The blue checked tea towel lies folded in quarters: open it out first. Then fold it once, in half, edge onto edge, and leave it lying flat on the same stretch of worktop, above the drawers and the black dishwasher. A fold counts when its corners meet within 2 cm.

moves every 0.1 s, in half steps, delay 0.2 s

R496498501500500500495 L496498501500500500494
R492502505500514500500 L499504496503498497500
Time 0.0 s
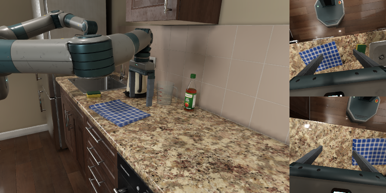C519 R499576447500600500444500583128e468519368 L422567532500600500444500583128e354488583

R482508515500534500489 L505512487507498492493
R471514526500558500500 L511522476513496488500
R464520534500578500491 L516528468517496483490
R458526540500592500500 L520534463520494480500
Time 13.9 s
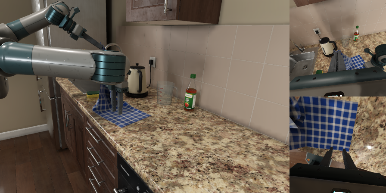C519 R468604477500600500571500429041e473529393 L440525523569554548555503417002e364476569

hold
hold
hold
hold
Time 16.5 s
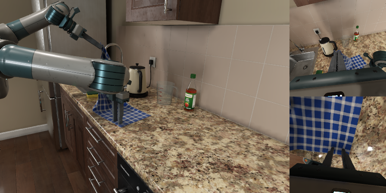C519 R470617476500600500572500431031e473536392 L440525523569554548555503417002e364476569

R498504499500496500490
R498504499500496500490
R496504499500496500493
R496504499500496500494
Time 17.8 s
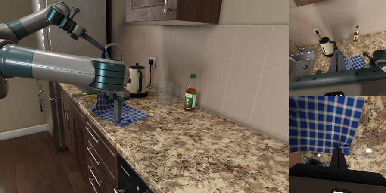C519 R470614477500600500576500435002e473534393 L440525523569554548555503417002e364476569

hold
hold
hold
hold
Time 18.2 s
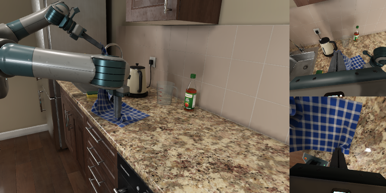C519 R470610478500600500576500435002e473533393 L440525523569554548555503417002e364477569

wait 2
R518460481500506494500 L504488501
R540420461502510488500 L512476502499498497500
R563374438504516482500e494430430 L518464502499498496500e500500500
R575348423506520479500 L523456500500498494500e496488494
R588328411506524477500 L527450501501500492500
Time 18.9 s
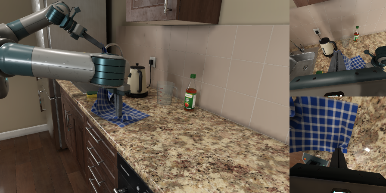C519 R475600473505600501573497432002e473527387 L442523523569554548556502417002e364476569

R595316405505524474500 L531446503501498492500
R602312403506524472500 L534448506501498492500
R606314403507520470500 L538450507503498492500
R609326406507516469500e469446429 L542456509503500492500
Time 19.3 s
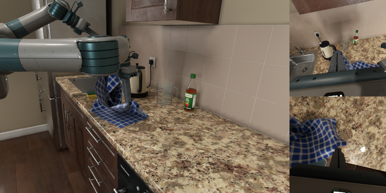C519 R488575459517598504564492424002e469514371 L447516523571551549556501417002e363473567

R612338409507512469500e470454438 L545460510503500491500
R623352413506508466500e473458452 L552466515506500489500
R637360418507504464500 L561472520507500486500
R659368422506502460500 L575476528510500484500
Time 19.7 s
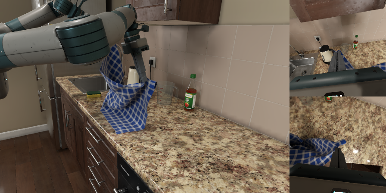C519 R510544442536593507554485417002e464506359 L456508525573547550557500418002e364472565

R675372428507500458500 L586480534511500481500
R687380438506500455500 L594480539514500480500e528524489
R686392453506502453500 L597482542514502480500e529526489
R668414476506502455500 L594486545514502480500e529530491
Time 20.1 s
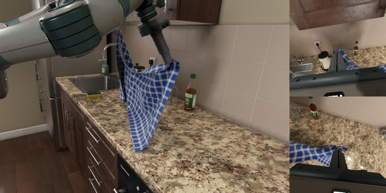C519 R534525431552585510551478416002e461502356 L468505529576539553557500418002e368475563

R644436502505502457500 L588488549512502479500e530536494
R617464528503500463500 L581494551511500481500e527538495
R598484547503500467500 L578496554511500483500e527538495
R588498558505500470500 L576498555509500486500
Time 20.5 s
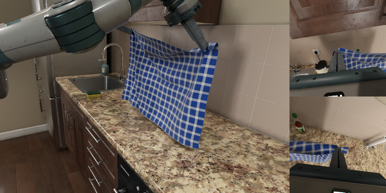C519 R562512426570570512544471415002e464501362 L484503537579526555557500418002e372479562

R584506561504500472500 L577500558509500486500
R580510561503500474500 L575502557509500486500
R578512561503500475500 L573502557509500486500
R571512556504500478500 L566502552507500488500e529538485
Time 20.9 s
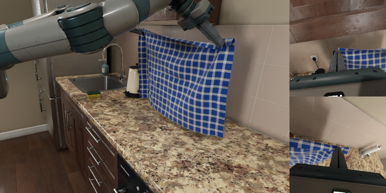C519 R577511435580558513539466414002e467503371 L498503546581517556557500418002e377485561

R562510551503500480500 L559502547506500489500
R551508542502500484500 L546500538505500491500
R537506533501500485500 L534500529505500493500
R520504520 L518500520
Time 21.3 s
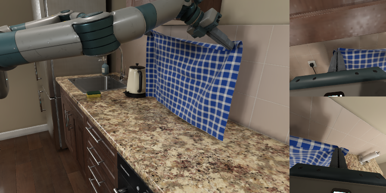C519 R590513443586548514535463414002e470506380 L510504554582510556557500418002e381491559

R507500509 L507498511
hold
hold
hold
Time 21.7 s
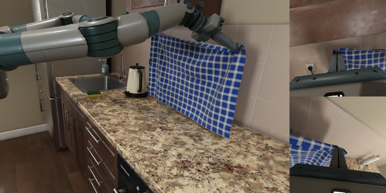C519 R594514447589544515533462414002e471507383 L514504557582507556556500417002e382492558

hold
R497498501
hold
hold
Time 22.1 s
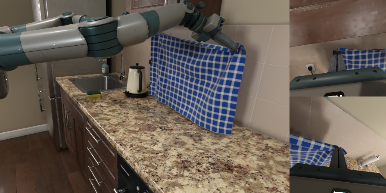C519 R594514447589544515533462414002e471507383 L514504557582507556556500417002e382493558

hold
hold
hold
hold
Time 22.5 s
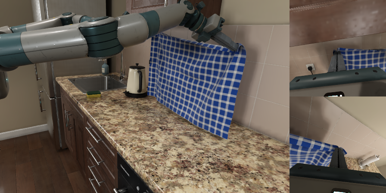C519 R594514447589544515533462414002e471507384 L514504557582507556556500417002e382493558

hold
R496496501
hold
hold
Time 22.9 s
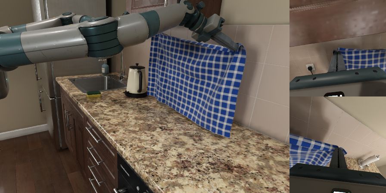C519 R594514447589544515533462414002e471507384 L514504557582507556556500417002e382493558

hold
hold
hold
hold
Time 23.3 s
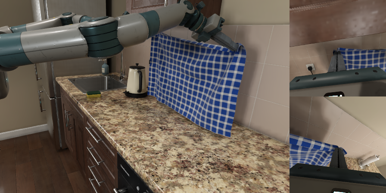C519 R594514447589544515533462414002e471507384 L514504557582507556556500417002e382493558

hold
hold
hold
hold
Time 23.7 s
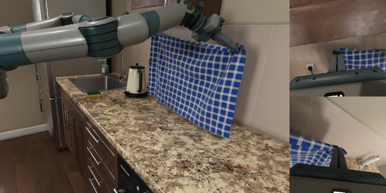C519 R594514447589544515533462414002e471507384 L514504557582507556556500417002e382493558

hold
hold
hold
hold
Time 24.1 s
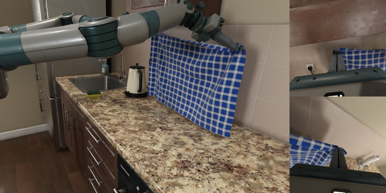C519 R594514447589544515533462414002e471507384 L514504557582507556556500417002e382493558

hold
hold
hold
hold
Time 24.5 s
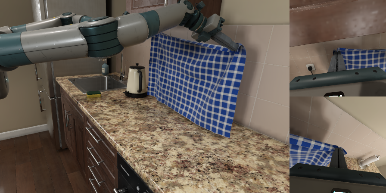C519 R594514447589544515533462414002e471507384 L514504557582507556556500417002e382493558

R489508494500500500500 L487514495
R481518489499500502500 L478534490497500501500
R473532481499500504500e496510471 L468556482497500503500
R465540479498500506500 L461568477496500505500
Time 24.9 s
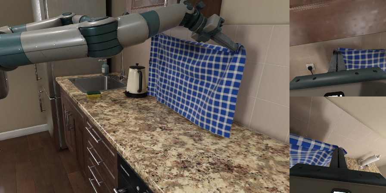C519 R593515446588544515533462414002e471508382 L513506556582507556556500417002e382493559

R458550474497502508500 L455576473496498505500e500526511
R450560469496502511500 L450580469495498507500
R441572463493502512500 L443586464495498507500
R434580459493504514500 L436592460493498508500
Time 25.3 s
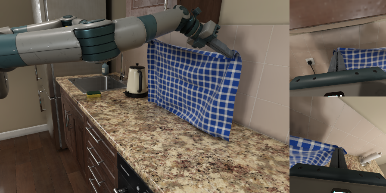C519 R587524442587548514534462414002e469510374 L506519552582511556556500417002e381497562

R427586454490504516500 L429596455493500508500e502536511
R420592450487506517500 L422598450492500510500e503536510
R412598442485506518500 L416604446492500510500e507538505
R404602437482508519500 L409608441492498510500e511540500
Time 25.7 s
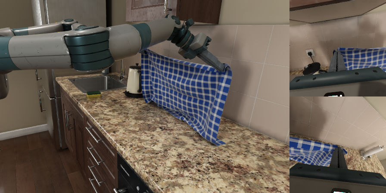C519 R577538435583555509536461415002e467515363 L496535544582517555556500417002e381502565

R395608432477510521500 L404612437491498512500e515522488
R390610428475512523500 L399612433493498512500e524504470
R388610427474512525500 L397612432493498512500e526494465
R387608425475512527500 L395608432491498514500e533492450
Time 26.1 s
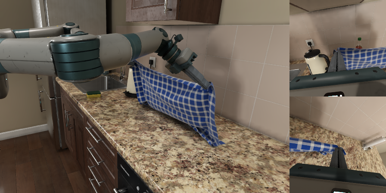C519 R558558423576565497536455418002e463519353 L479556533580525554556500417002e382506564

R387604425476512532500 L397606432491498514500e536496447
R387600425475512533500 L397602432490498516500e538500442
R385596424474514537500 L397602432490498516500e539522446
R385596424470514540500 L397598432490498516500e540520436
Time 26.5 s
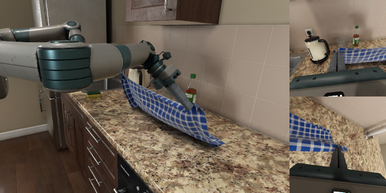C519 R543573412565574485538451422002e459522346 L464571522579532553556500417002e388505556

R387590425470516542500 L400594436490498516500e538532442
R391584430470516542500 L405588440490498516500e534546448
R400576436472514541500 L414580445490498516500e526562463
R409568441475512538500 L420572450491498514500e522566470
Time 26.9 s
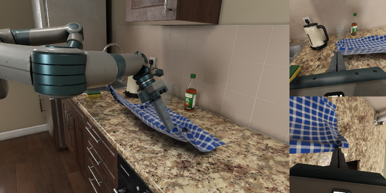C519 R525589399545583468543448427002e458524344 L448587511575542551556500417002e394510546

R417558446478512537500 L427562454491500512500e518558475
R422552450481512535500 L433556456491500512500
R434548459484510532500 L444550462492500510500
R447548466485508529500 L452552469492498510500
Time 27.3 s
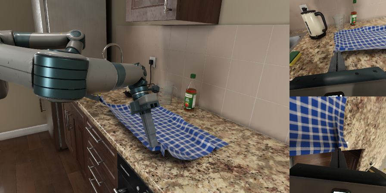C519 R511600390524586454550448430002e458526345 L435599503572550549556500417002e397520541

R460550475489508524500 L466552481
R474552484493506519500 L477554487495500507500
R482552491497504514500 L486550493496500505500e501532496
R489546494498502510500 L489544494496500505500e501524498
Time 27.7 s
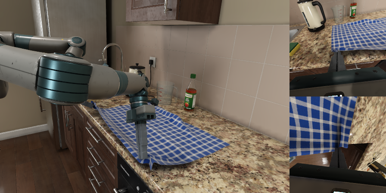C519 R504609385509585448554452431002e459529347 L429608499569555547557500418002e398529539

R491530497500502506500 L492528497
hold
hold
hold
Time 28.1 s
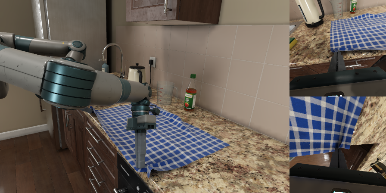C519 R502615384504585447555454430002e460531349 L428614498568557546557500418002e399533538

hold
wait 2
R503492492500500500516 L493498508500500500516
R507488486500500500536 L487498512500500500536
R512484479 L485496518
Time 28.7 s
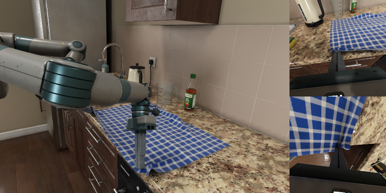C519 R503615384504585447555454430016e460531349 L428614498568557546557500418008e398533538

R512486479 L485494518
R512466485 L487474517
R508446490498500499504 L490454516500500500504
R506436496 L493442512e495450519
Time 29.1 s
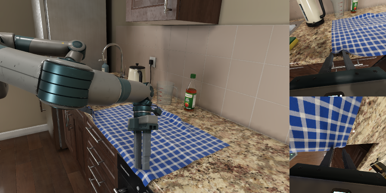C519 R505613381504585448555455430038e459530347 L426613501568557546556500417038e397532541

R508440496500498500500e501478498 L498444512501500503500
R519460501501490504500 L509462516504506512500
R536480507500476511503 L525480524508516524500
R560496522501454520500 L548496539515532546500
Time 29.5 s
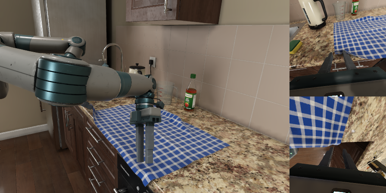C519 R506604380504585447556454431042e459527345 L426605503567558546556500417042e396524544

R581500534503436527500 L564502551519548564503
R587500541502428529500 L570502553517558570500e444380560
R584500539501430526500 L567500550512560566500e448386543
R578502537500432523500 L563500544507560562500e462404518
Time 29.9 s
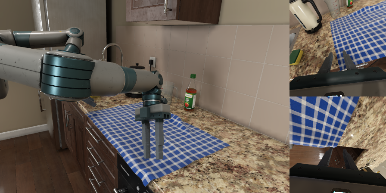C519 R517603383507586450577463448045e462526352 L434605509558571541537522410045e390507553

R573502533501436522500 L560498541505558555500e472416500
R567502531499440519500 L556498538501556549500e480438497
R562500529498444516500 L553498534499554544500
R559500530498446516500 L552498534496554539500
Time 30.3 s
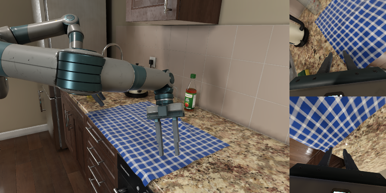C519 R530604389513588454595476481045e466526359 L445605517541587529495533406045e384492555

R557500530496448516503 L549500535496554539500
R557500531496448516500 L549500535495556537500e503568533
R557500530495446513500 L549502535491558535500e502604546
R559500530495446513500 L548502537489558534500e509628539
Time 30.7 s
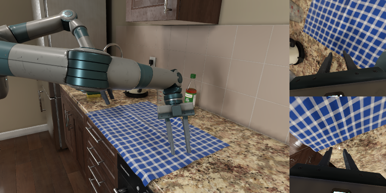C519 R542604395518589458598488516048e468526366 L455605524524596516456525414045e383493557

R559500530495446513500 L547504541488558534500e520626514
R557500530495446513500 L546504538488558532500e532606482
R549500522494454511500 L538504531488550526500
R529498513495470507500 L522502516492532516500
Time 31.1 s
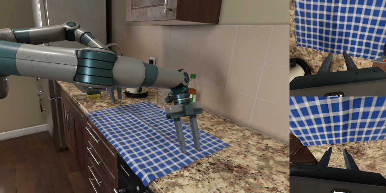C519 R551605399522590462591496542048e470527374 L463606529509599506430510430045e385512561

hold
R499494502500496500500
R496494501
hold
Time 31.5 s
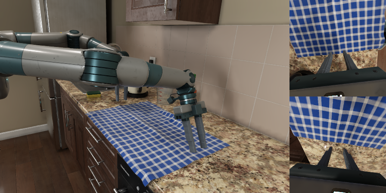C519 R557605402524590464582501557048e471527377 L467607532499600500418499443045e388518558

R496500501
R492512499 L496512501
R487526495 L490526498500502500500
R483540494 L485542499
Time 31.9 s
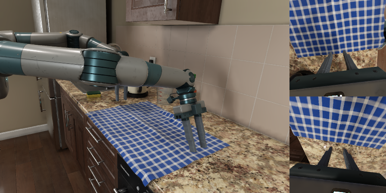C519 R557605402525590464582500557048e471527377 L467607532500600500418500443045e388518558

R481548493 L485548499
R484542496 L488544498501502498500
R490534498 L492536499
R494524500 L494524500
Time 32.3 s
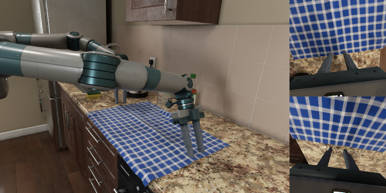C519 R555612401525590464582500557048e471530376 L466613532500600500417500444045e388522559

R496516501500500500488 L497516501498500499490
R496508501500498500500
R496502501500498500490 L498504499500498500488
R496504501499496502490 L496504499500496500500
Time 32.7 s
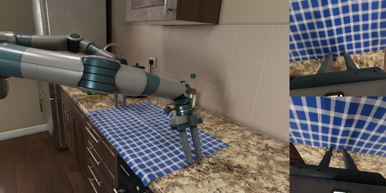C519 R554616401525590464583500556036e471532376 L465618532500600500417500445035e388524559

R498504499499496502490 L496504499500496500490
R498504499499496502490 L497504501500496500490
R498504499499498502492 L497504501500496500493
R496504499499498502492 L497504501500496500493
